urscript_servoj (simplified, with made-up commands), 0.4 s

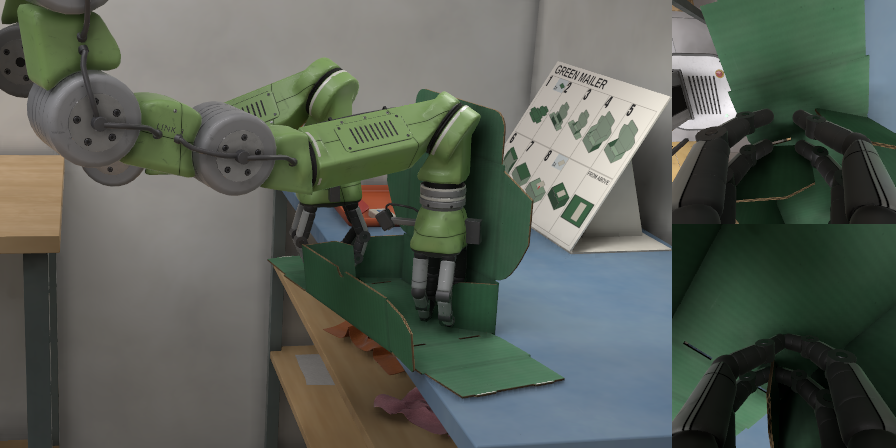R joints -16 8 54 36 39 -118 -1, 565 -65 17, 4 -1 -100, 54 84 1, 0, tips 18 -3 145, 18 6 145, -18 -5 141, -18 -17 142. L joints -13 -16 49 82 123 143 -44, 454 114 35, 8 0 -100, 100 -1 8, 18, tips 18 16 146, 18 -18 146, -18 -19 147, -18 20 147. Torso joints 737. Base. Camera 94 -1412 531, 22 94 -27, 97 -22 5
right: servoj([-0.2810, 0.1409, 0.9434, 0.6264, 0.6737, -2.0669, -0.0226])
right: rq_move(255)
right: set_thumb([0.018, -0.003, 0.145])
right: set_index([0.018, 0.006, 0.145])
right: set_middle([-0.018, -0.005, 0.141])
right: set_ring([-0.018, -0.017, 0.142])
left: servoj([-0.2276, -0.2854, 0.8536, 1.4328, 2.1402, 2.4992, -0.7740])
left: rq_move(218)
left: set_thumb([0.018, 0.016, 0.146])
left: set_index([0.018, -0.018, 0.146])
left: set_middle([-0.018, -0.019, 0.147])
left: set_ring([-0.018, 0.020, 0.147])
set_torso([0.737])
set_base([0.000, 0.000, 0.0000])

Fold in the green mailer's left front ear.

right: servoj([-0.2820, 0.1325, 0.9130, 0.6309, 0.6549, -2.0265, -0.0358])
right: set_thumb([0.018, 0.026, 0.125])
right: set_index([0.018, -0.036, 0.113])
right: set_middle([-0.018, -0.034, 0.118])
right: set_ring([-0.018, 0.015, 0.125])
left: servoj([-0.0505, -0.3536, 0.8946, 1.4560, 2.1583, 2.4905, -0.9329])
left: rq_move(221)
left: set_thumb([0.018, 0.019, 0.147])
left: set_index([0.018, -0.019, 0.147])
left: set_ring([-0.018, 0.019, 0.147])
set_torso([0.736])
set_base([0.000, 0.000, -0.0002])
